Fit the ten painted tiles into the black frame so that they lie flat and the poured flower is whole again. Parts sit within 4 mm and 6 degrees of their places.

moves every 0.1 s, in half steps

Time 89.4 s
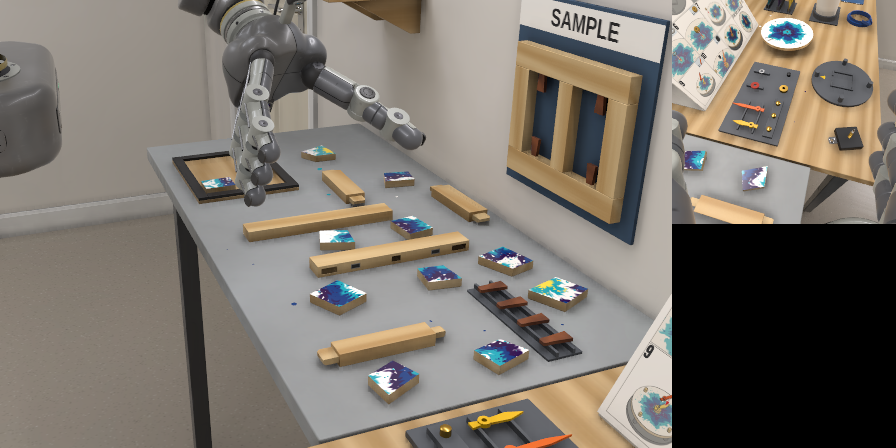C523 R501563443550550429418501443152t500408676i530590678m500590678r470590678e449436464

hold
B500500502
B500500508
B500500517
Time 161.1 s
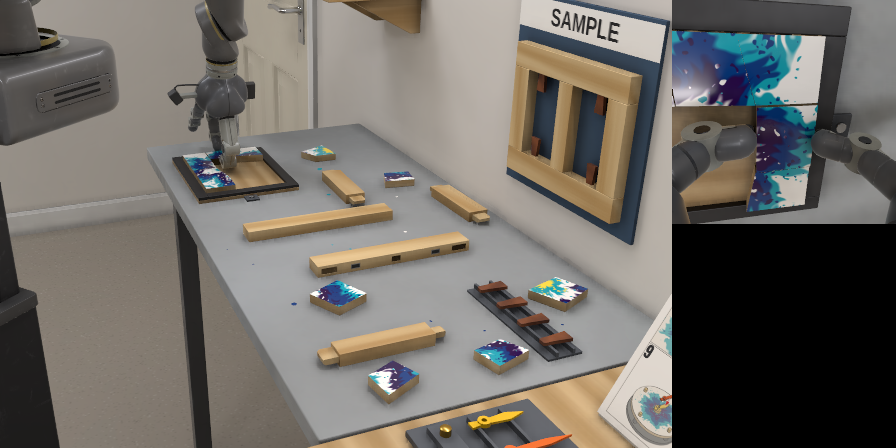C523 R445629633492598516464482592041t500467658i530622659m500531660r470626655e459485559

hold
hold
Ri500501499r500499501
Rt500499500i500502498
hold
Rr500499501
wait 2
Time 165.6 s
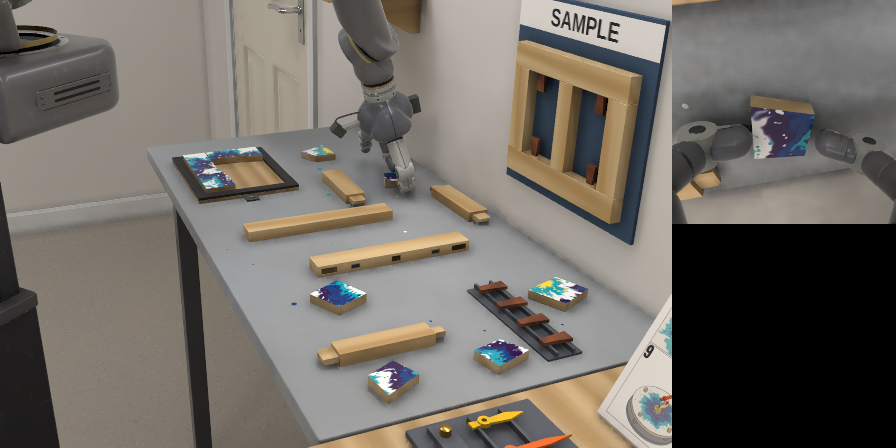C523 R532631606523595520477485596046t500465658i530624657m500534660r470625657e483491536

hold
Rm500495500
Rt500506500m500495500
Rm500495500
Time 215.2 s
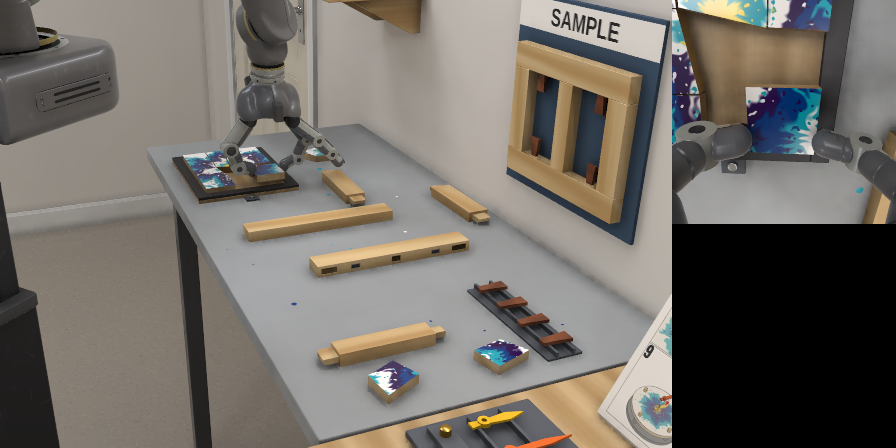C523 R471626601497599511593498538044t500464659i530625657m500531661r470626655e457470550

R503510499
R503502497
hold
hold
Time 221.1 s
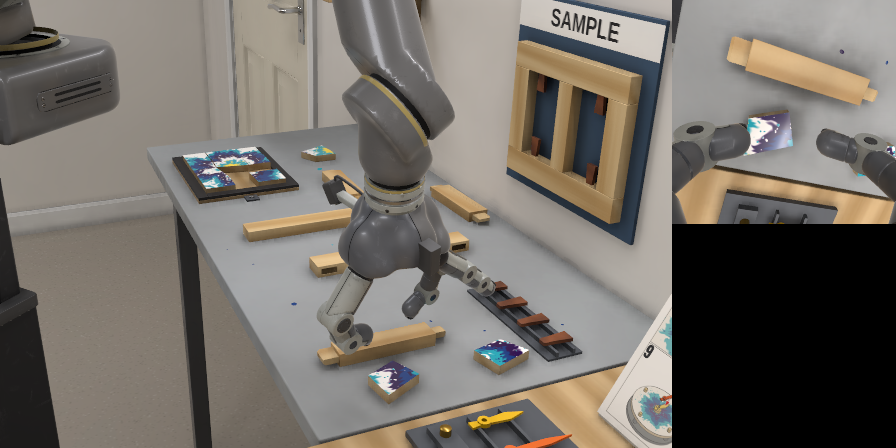C523 R516617447501597524579485559049t500463659i530622659m500535661r470625657e485468472

R509520465505500504500
R508516484502500501500
R504506495
hold
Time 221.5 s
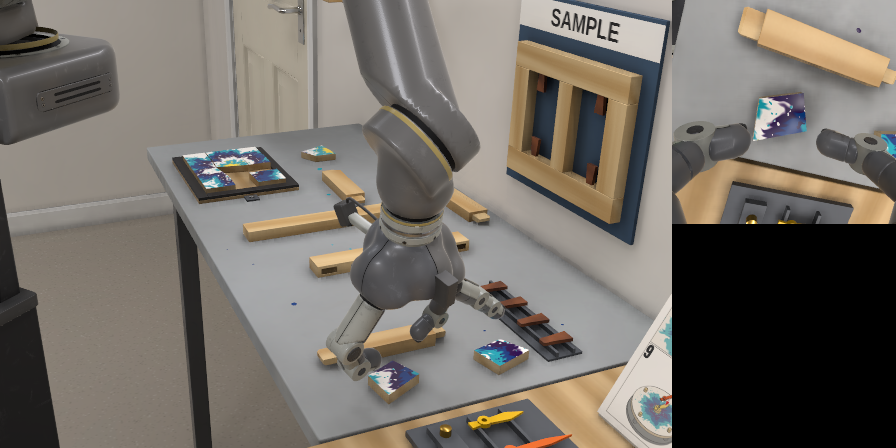C523 R518620440497596528579485560049t500463659i530622659m500535661r470625657e488473468

hold
R501512504
R501522509
R501526511
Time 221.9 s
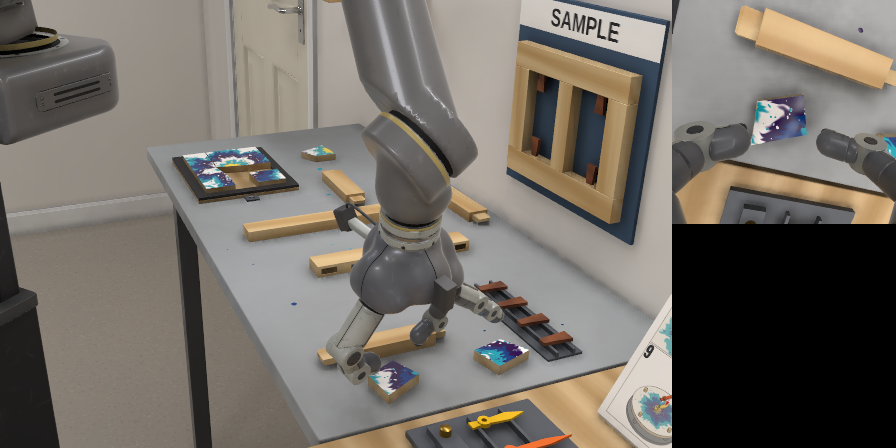C523 R518623441497596528579485559049t500463659i530622659m500535661r470625657e488475468

R499526508
R498526506e505516491
R497524503500500500500e505514491
R497522503e506514494
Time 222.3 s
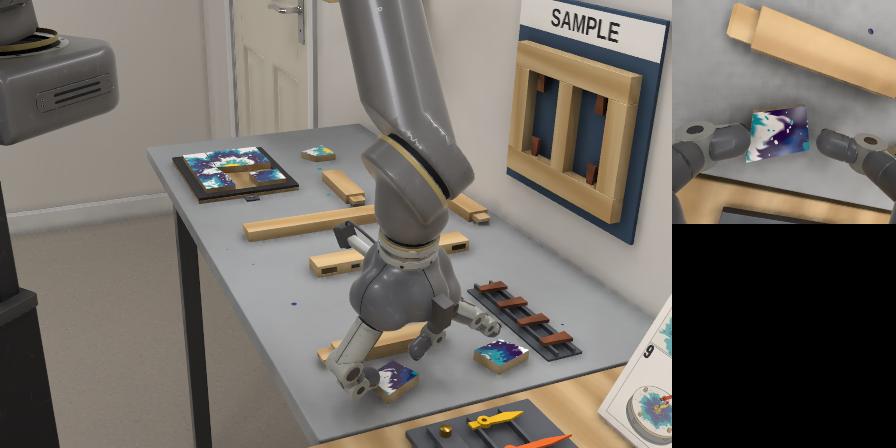C523 R518628442497596528579485560049t500463659i530622659m500535661r470625657e490479467

R499518504
R499510502
hold
hold
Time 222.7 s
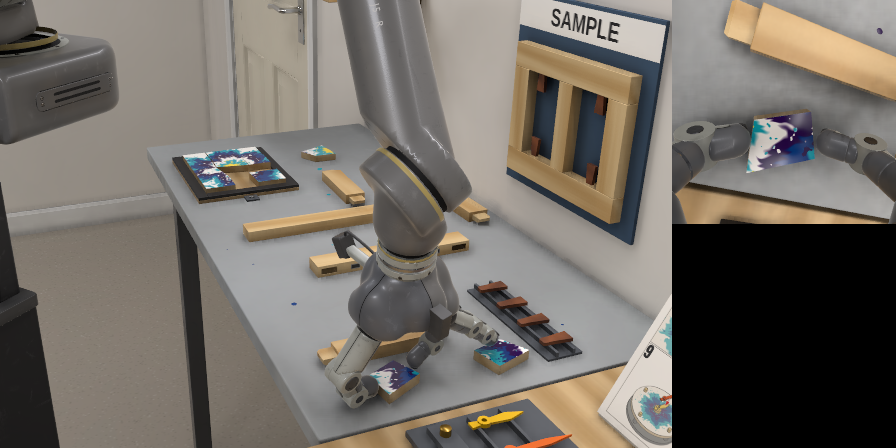C523 R518631443497596528579485560049t500463659i530622659m500535661r470625657e491480466

Rt500504499i500502498m500496499
Rt500505499m500495499
hold
Ri500503497m500495500
Rt500504499i500503497m500496499r500499501
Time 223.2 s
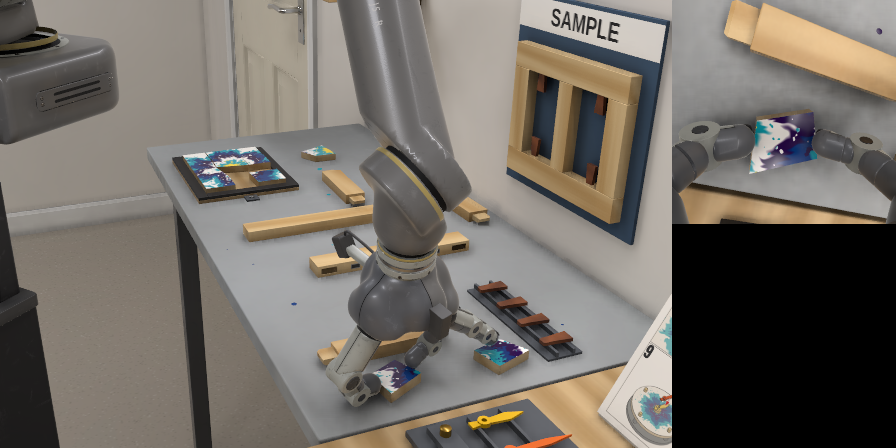C523 R518631443497596528579485560042t500466658i530621660m500531660r470625657e491480466

Rt500505499i500501499m500495498r500496504
Ri500499500m500494498r500494505
Rt500505498i500499501m500493497
Rt500506498i500499501m500492497r500496503
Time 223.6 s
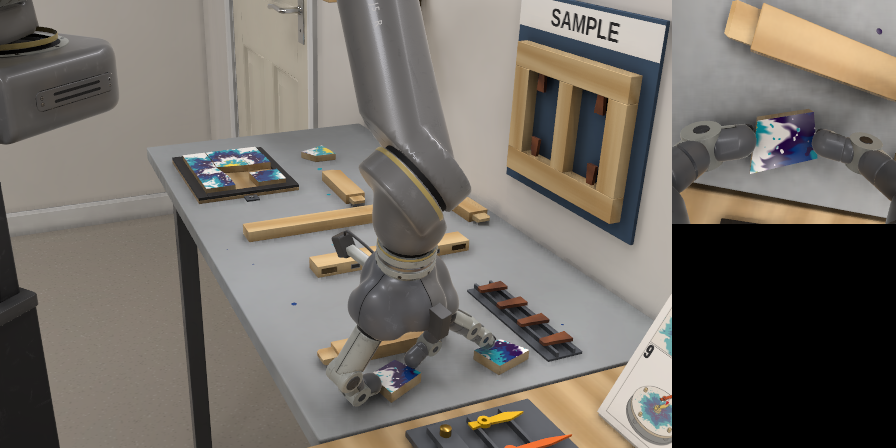C523 R518631443497596528579485560041t500467658i530617664m500531660r470619662e491480466

Rm500491497r500494504
Ri500499501m500490496r500493505
Rt500507498i500504497r500508494
Rr500509493
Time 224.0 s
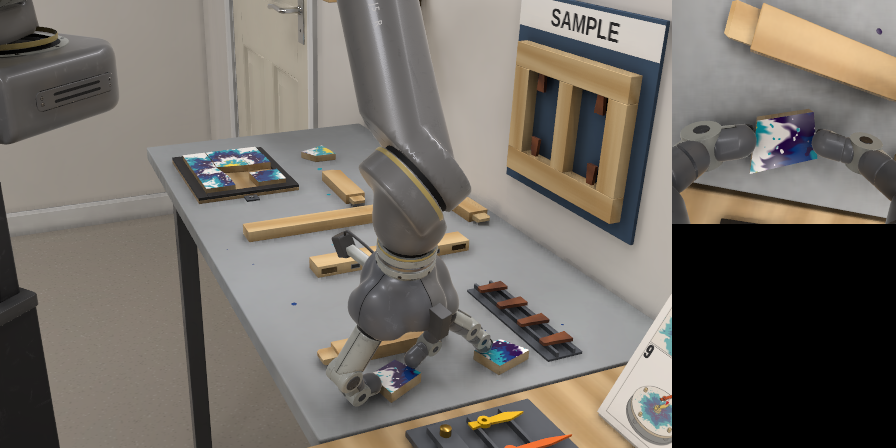C523 R518631443497596528579485560041t500467658i530619662m500531660r470620661e491480466

Rr500509492
Ri500504497r500503497
hold
Ri500504497r500504497
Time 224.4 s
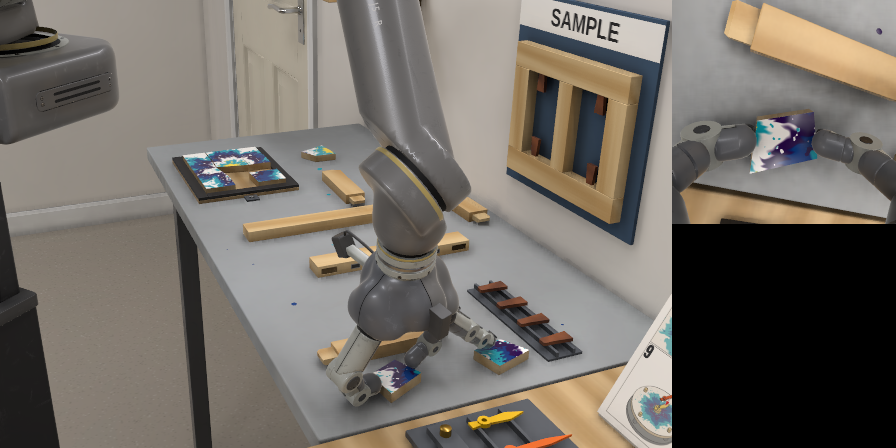C523 R518631443497596528579485560041t500467659i530621660m500531660r470621660e491480466

Ri500504496r500504497
hold
hold
hold
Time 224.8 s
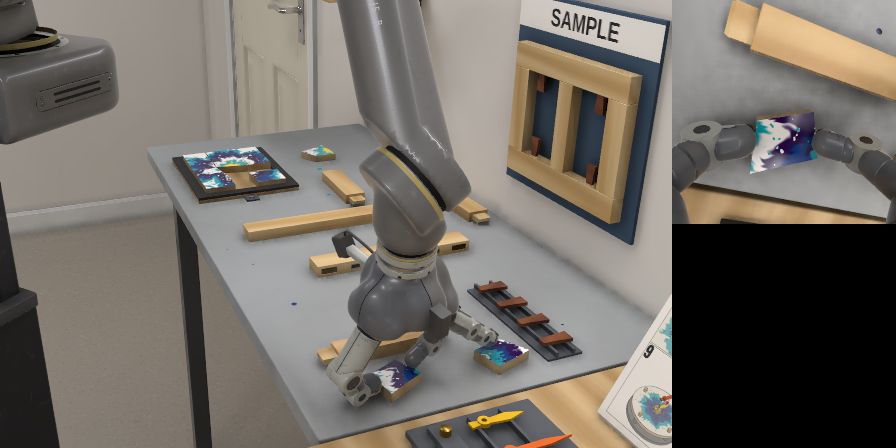C523 R518631443497596528579485560041t500467659i530622660m500531660r470624658e491480466

R499488502
R499470508
R497454522
R493446540498500499500
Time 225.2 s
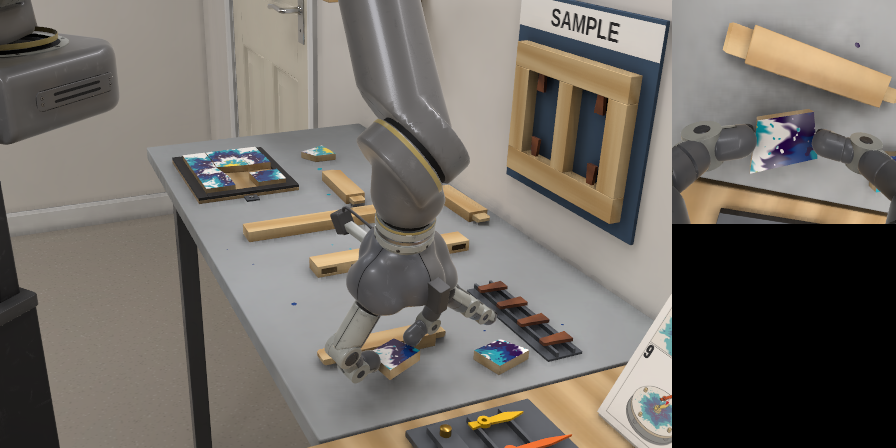C523 R517623446498596528579485560041t500467659i530621660m500531660r470624658e489475469

R491444566492504493500
R486446588487506489500e453418567
R483452604485506487500
R481460609486508485500
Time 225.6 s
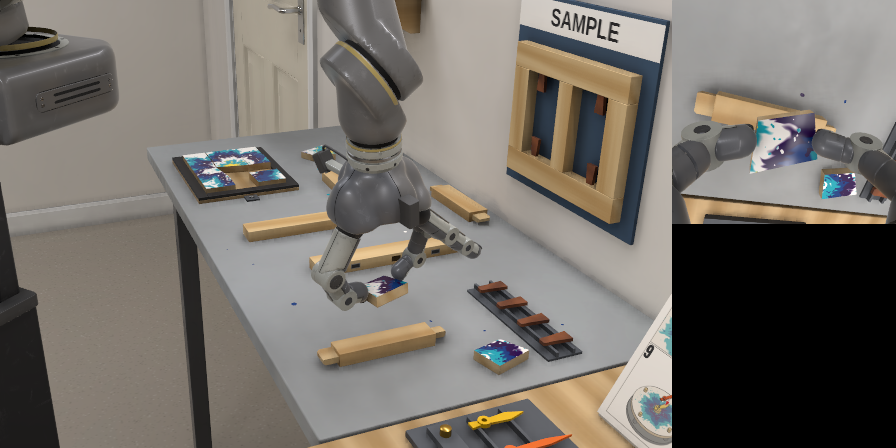C523 R514612467508598518580483557041t500468659i530621660m500531660r470624658e479458483

R478468611487510483500
R479474609490508484500
R479482588493506489500
R484490566496504492500
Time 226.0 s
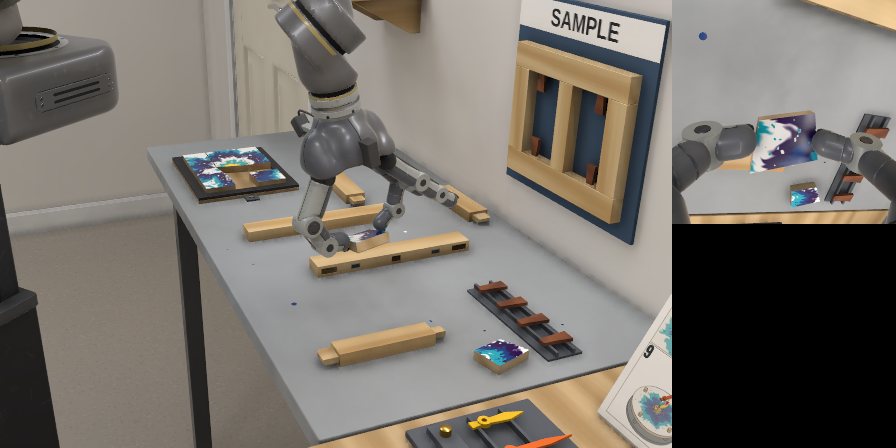C523 R510607488519598510582478553040t500468659i530621660m500531660r470624658e467447491

R488492557500504494500
R486490554500504494500
R482492566500504494500
R483492578502506494500e476494574
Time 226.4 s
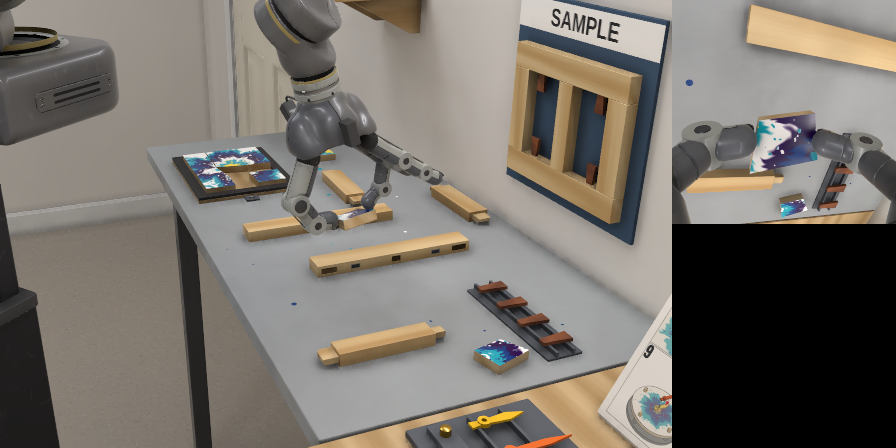C523 R506605502524597509583475550041t500468659i530621660m500531660r470624658e463444500

R482490587504506495500e470492564
R474492597506508496500e467492563
R471494608508508496500e464496566
R468494616508508501500e463498560
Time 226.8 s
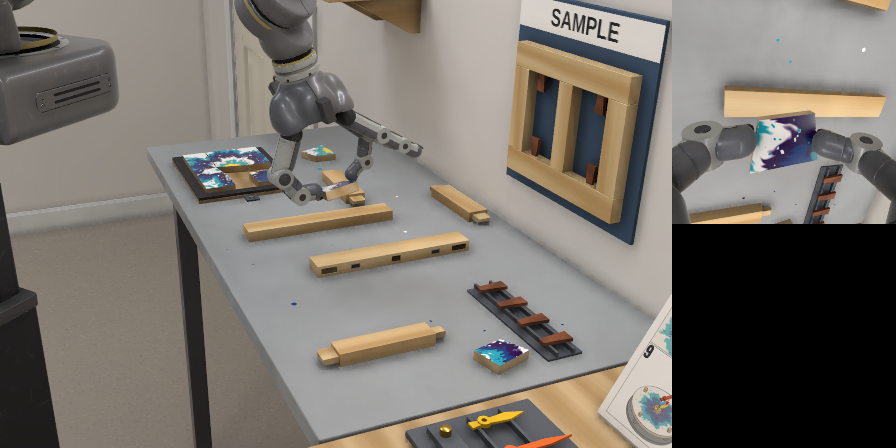C523 R500604525527595512585470544041t500468659i530621660m500531660r470624658e455443515

R467496613509506503500e470498547
R466498611511506504500e478502535
R466502611513508506500
R465504613511506510500
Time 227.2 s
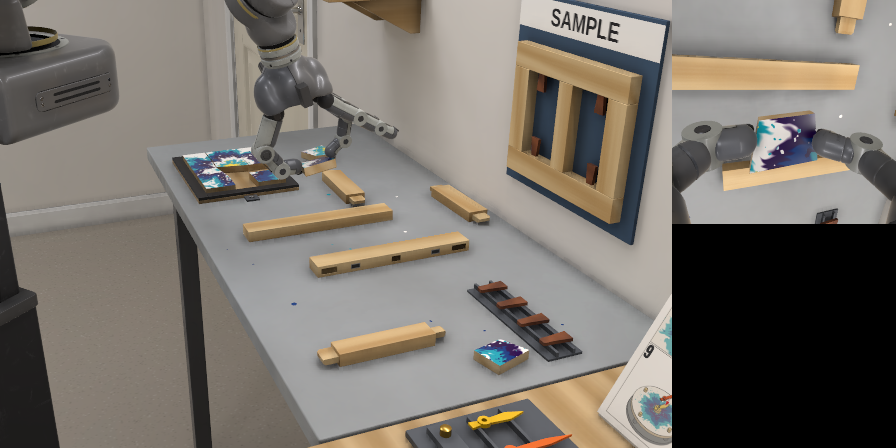C523 R492604550524595518588471536041t500468659i530621660m500531660r470624658e450443524

R463506612511506510500
R462508610511506510500
R457510610511506512500
R458512608509506511500
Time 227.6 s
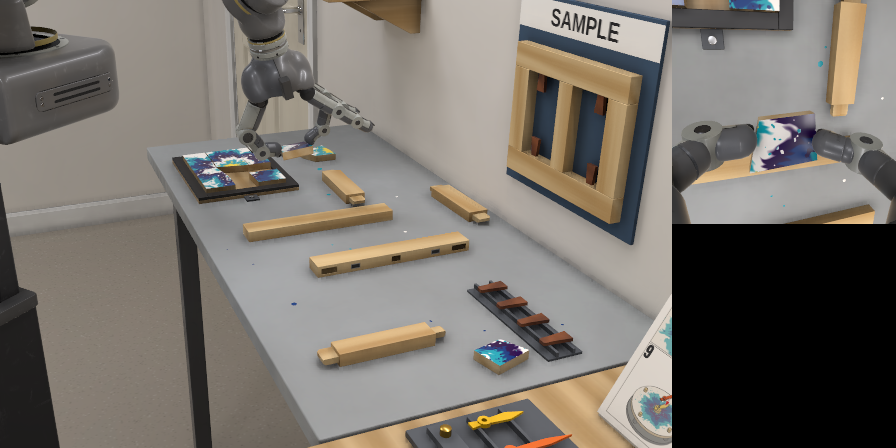C523 R483606575517596524593476530041t500468659i530621660m500532660r470624658e449446531

R458516608509506511500
R456522608507506511500
R457526606506506508500
R456532601504506506500
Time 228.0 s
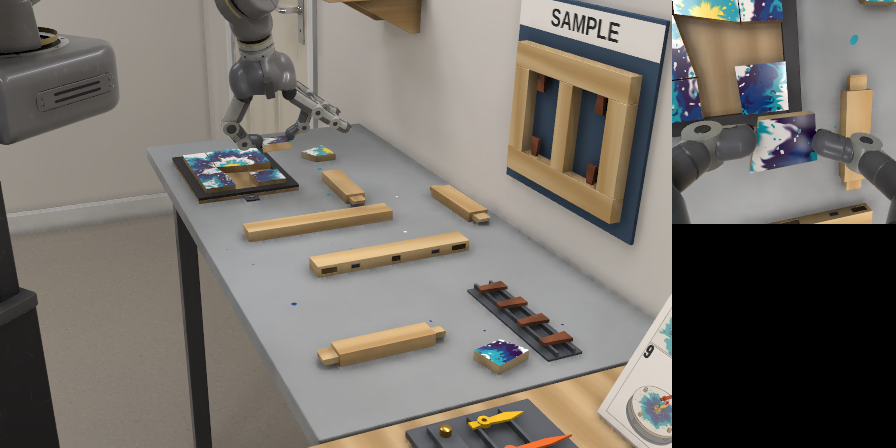C523 R473611599511596527595482524041t500468659i530621660m500532660r470624658e448454542

R457538593503506505500
R465544573501504503500
R477546551
R486540529
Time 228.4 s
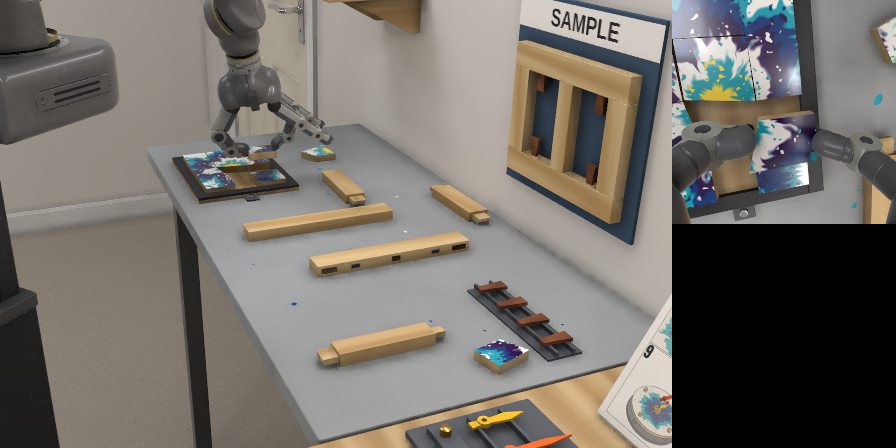C523 R466621614510596527596484521041t500468659i530621660m500532660r470624658e444464555

R494530513
R499516504
hold
R501500498500502500500
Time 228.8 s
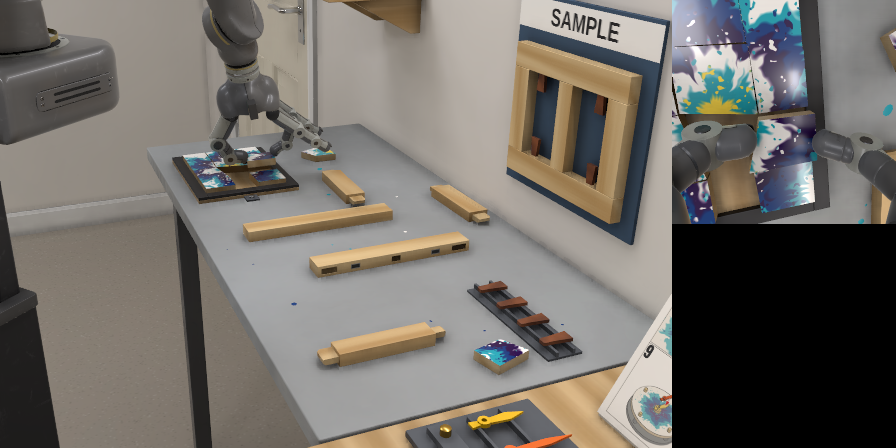C523 R465624615510596527596484521041t500468659i530621660m500532660r470624658e443468559

hold
hold
R498502499501496498500
R498504499503494497500
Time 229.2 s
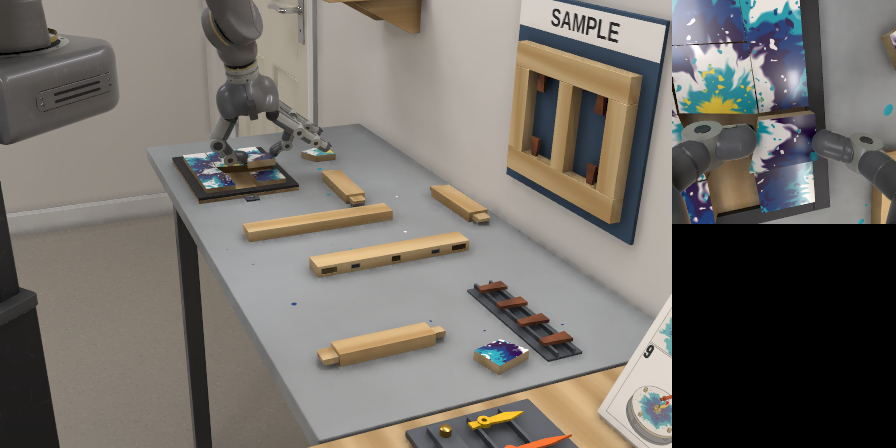C523 R465624615510596527596483522041t500468659i530621660m500532660r470624658e443468559

R499506497
R501504498
R500506500
R499510502
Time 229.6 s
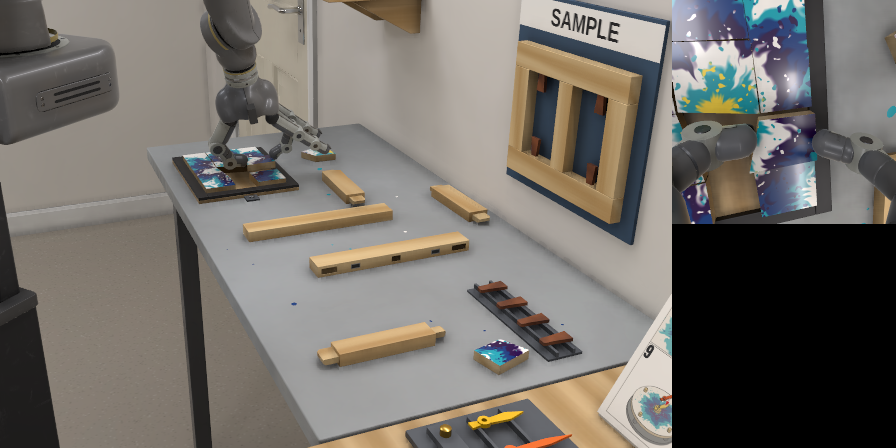C523 R465626615511595528596482523041t500468659i530621660m500532660r470624658e443469559

R500512500
R500512500
R500512500
R500512500
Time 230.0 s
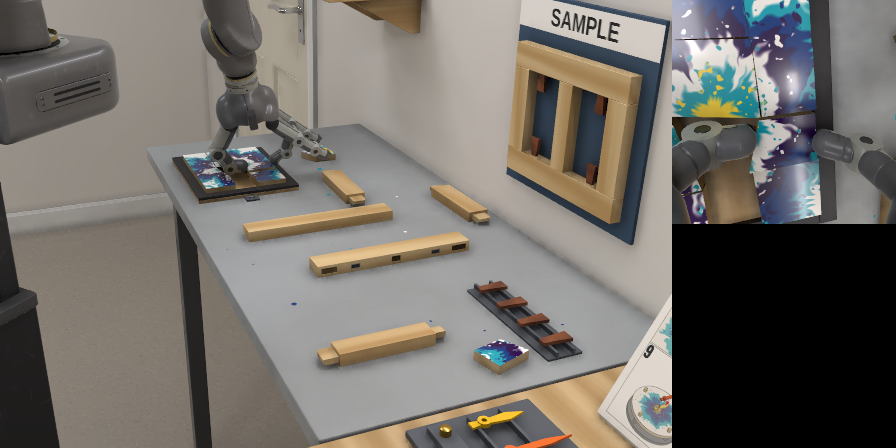C523 R465629615511595528596482523041t500468659i530621660m500532660r470624658e443471561

R504506501
R506502502
hold
hold
Ri500504497r500503497
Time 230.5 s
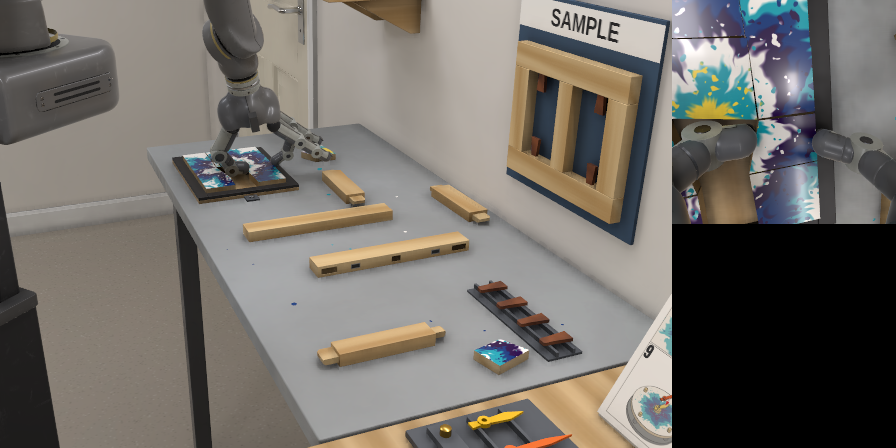C523 R466629615511595528596482523041t500468659i530621660m500532660r470624658e444472561

Rt500503499i500502498m500495498r500502498
Rt500499500i500499500m500501500r500500501
Rt500498500i500498501m500502500r500500501
Rt500497500i500499501m500503500
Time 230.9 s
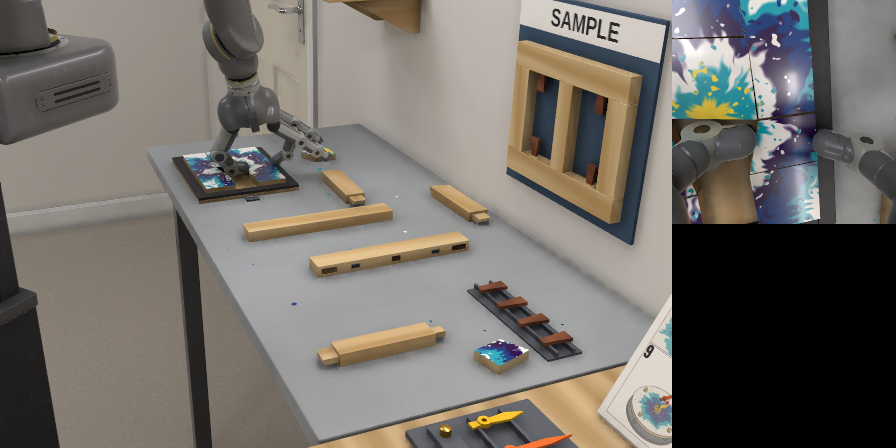C523 R466629615511595528596482523041t500467659i530622659m500532661r470623658e444472561

Rt500496500i500501500m500503500
hold
Ri500501499r500502498
Ri500501499
Ri500502498
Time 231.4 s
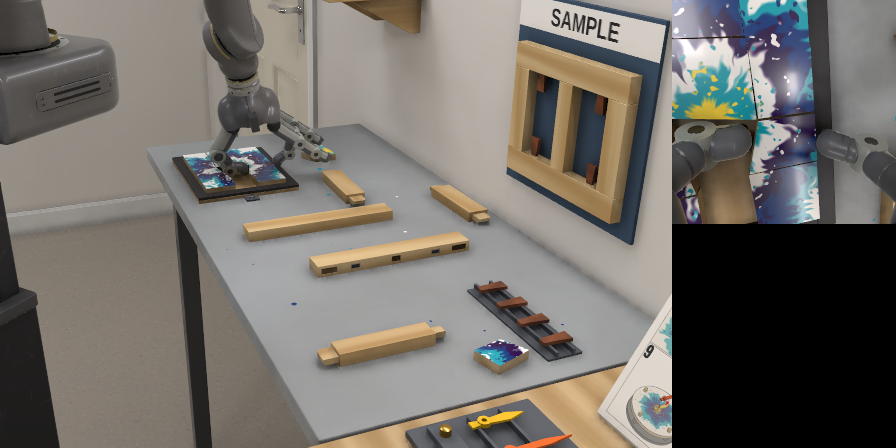C523 R466629615511595528596482523048t500463658i530623658m500535661r470622660e444472561

Rr500504497
Rt500500499
hold
Rt500499500r500501499
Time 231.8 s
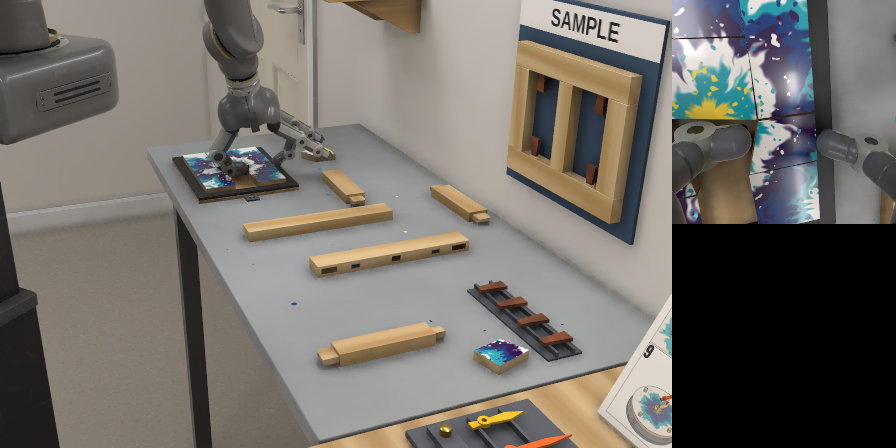C523 R466629615511595528596482523048t500463658i530624657m500535661r470624657e444472561

R502490501t500499501
R503478503498498499500
R510466514495496496500
R521458526492492493500
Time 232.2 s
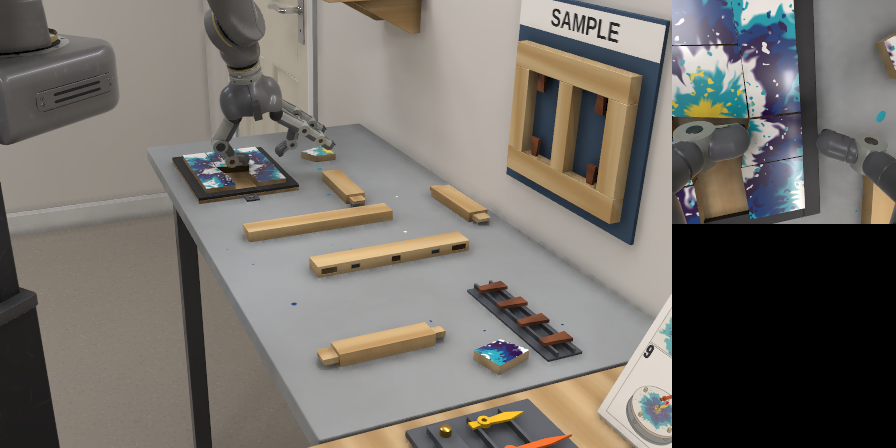C523 R468624617512596526595481526049t500462659i530624657m500535661r470625657e442469560

R536458544485484487500
R552466559478476482500e476516522
R556482567473472480500e485540533
R556494565468472481500e484560543
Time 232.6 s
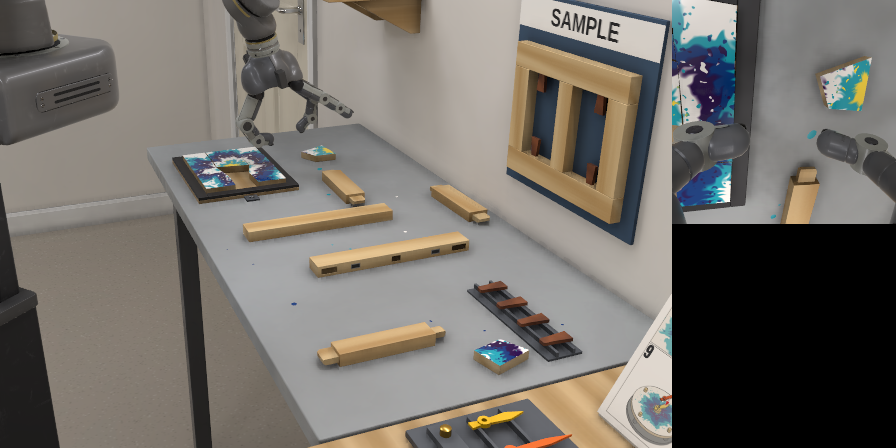C523 R479618630521597513585476546050t500462659i530624657m500535661r470625657e438472564

R545502555463476484500
R534508543461484485500
R525512532465490486500
R518514523470494488500
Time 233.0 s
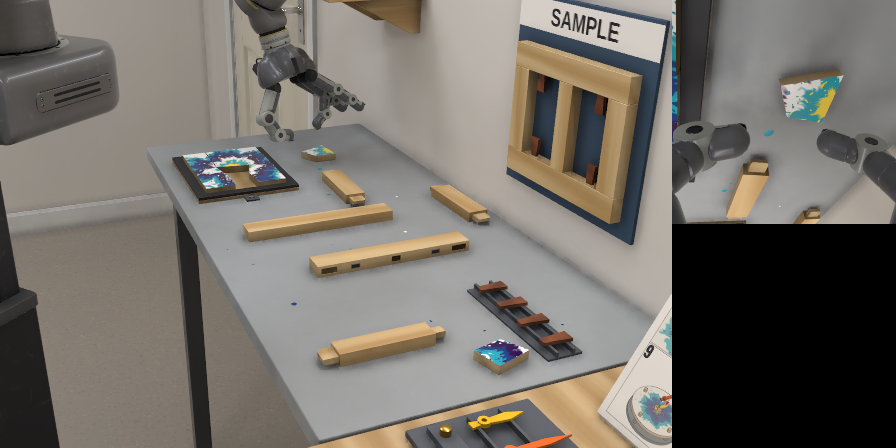C523 R487619638530595489577483561050t500462659i530624657m500535661r470625657e434490574

R513516517480496491500
R511520510487498494500
R507516504493498496500
R504508501
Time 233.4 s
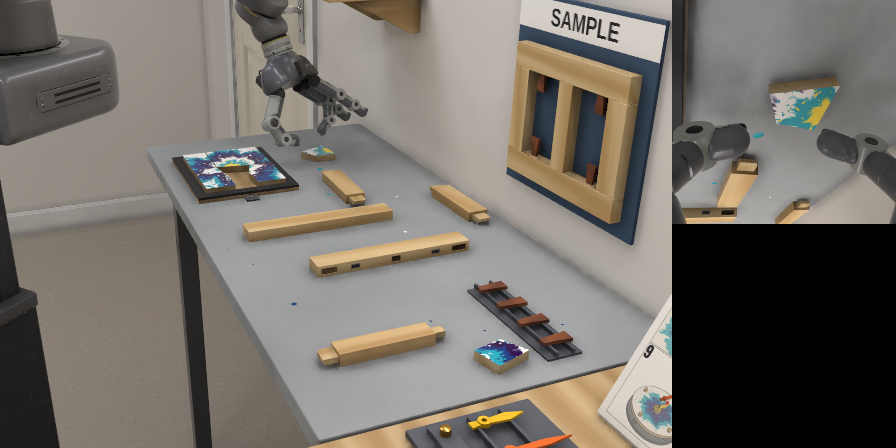C523 R489623640534592481575486564050t500462659i530624657m500535661r470625657e433503578

hold
hold
hold
R508506507
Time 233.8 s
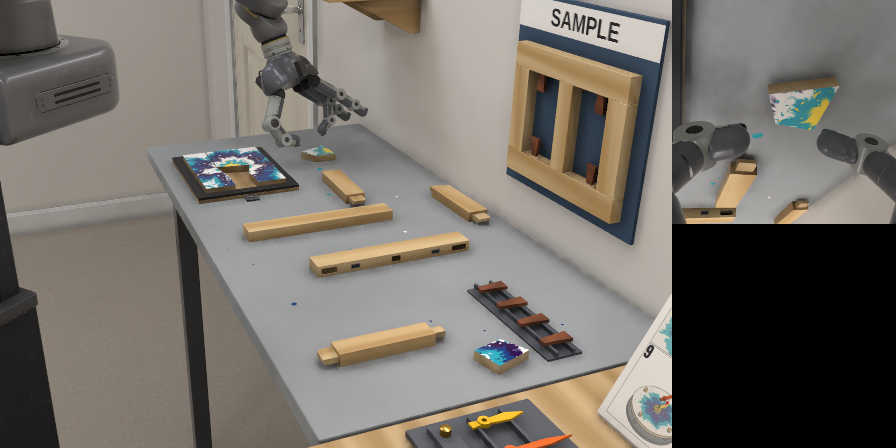C523 R489623640534592481575485564050t500462659i530624657m500535661r470625657e432503578

R515512511
R520516511
R520516511
R513520504
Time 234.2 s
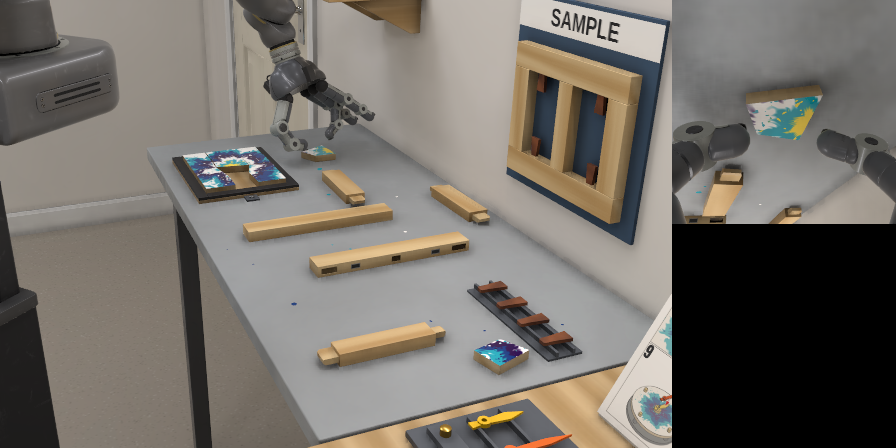C523 R493626642534592481575486564050t500462659i530624657m500535661r470625657e435511578

R507522498
R503522497
R503518497
R503512499
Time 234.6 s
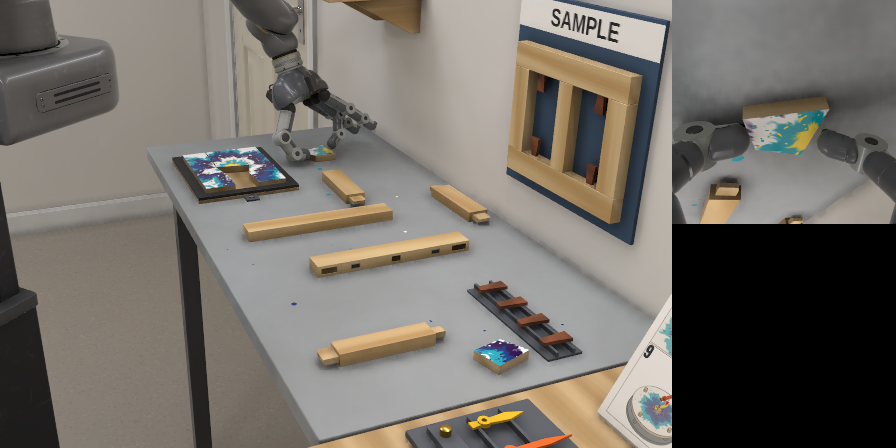C523 R494631642534592481575486564050t500462659i530624657m500535661r470625657e436515578

hold
hold
Rt500504499m500496499
Rt500505499m500495499
hold
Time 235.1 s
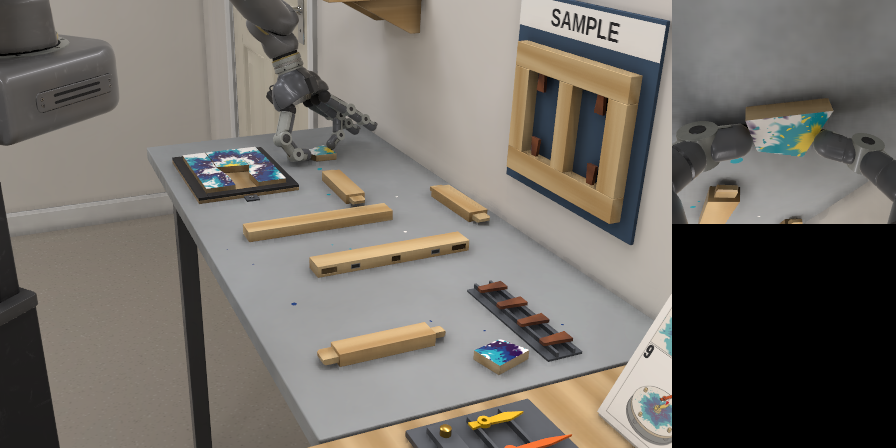C523 R494631642534592481575485564045t500465658i530624657m500533660r470625657e436515578

Rt500499500m500499500
Rt500501500i500498502m500494498r500498502
Rt500506498i500493506m500487495r500493506
Rt500510497m500483493
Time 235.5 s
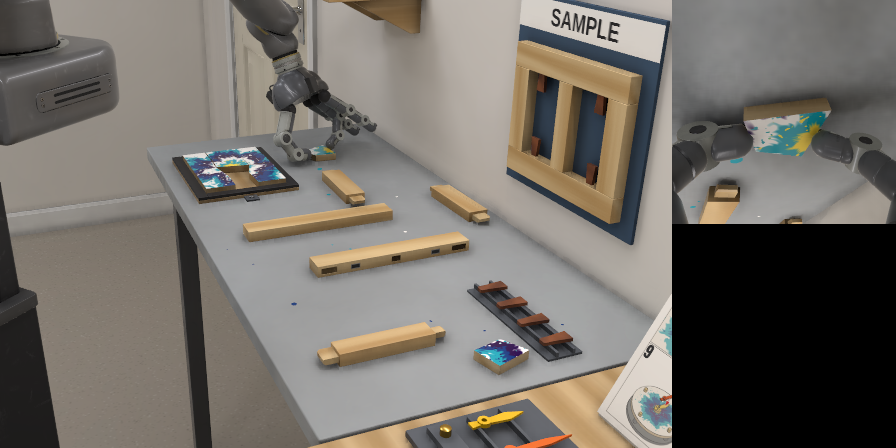C523 R494631642534592481575485564043t500465658i530623659m500531660r470623659e436515578

Ri500492506r500492506
Rt500510495i500492506m500483493r500492506
Rt500512495i500492506m500481493r500492506
Ri500492505r500492505
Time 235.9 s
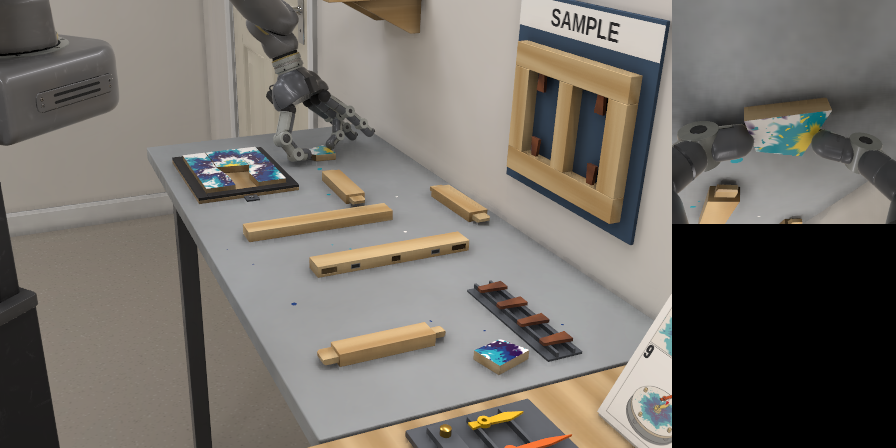C523 R494631642534592481575485564042t500465658i530612667m500531660r470612667e436515578

Ri500507494r500508494
Rr500510493
hold
Ri500508494r500506495
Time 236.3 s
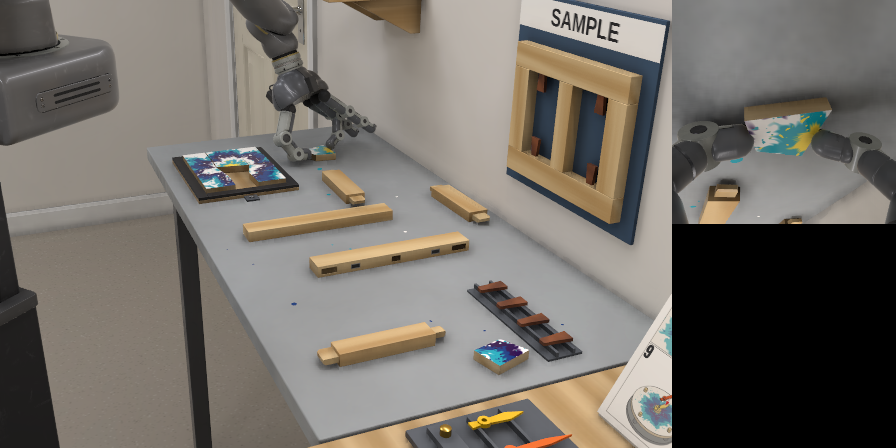C523 R494631642534592481575485564042t500465658i530618662m500531660r470620661e436515578

Rm500481492
Ri500505496
Ri500503497r500503497
hold
hold
